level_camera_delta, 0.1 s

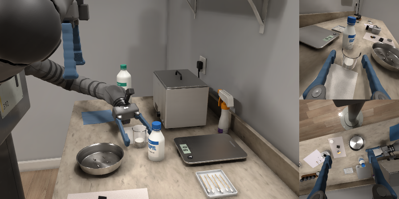R -191 164 668, 0 100 0, -11 0 99, 124. L -36 478 865, 44 37 -82, -88 0 -48, 91. Camera 511, 0 36 93, 100 0 0

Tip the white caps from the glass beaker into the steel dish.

R500500500 L499500500500499500481
